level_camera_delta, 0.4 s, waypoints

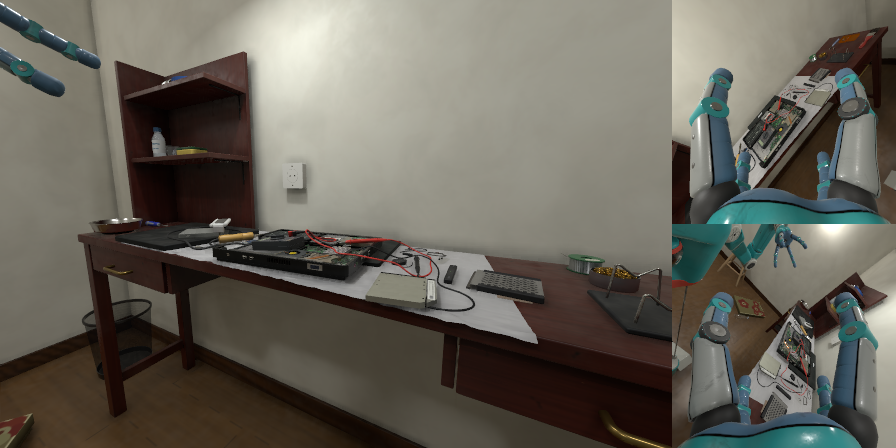R 273 -154 170, -93 21 31, 32 2 95, 126, tips 0 -73 123, 72 0 123, 0 72 123, -72 0 123. L -245 -154 267, 83 25 50, 55 -20 -81, 126, tips 0 73 123, 73 0 123, 0 -73 123, -73 0 123. Camera 897, 0 16 99, 100 0 0

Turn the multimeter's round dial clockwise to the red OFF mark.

R500501500 L505506517493498496484t500488500i488500500m500512500r512500500
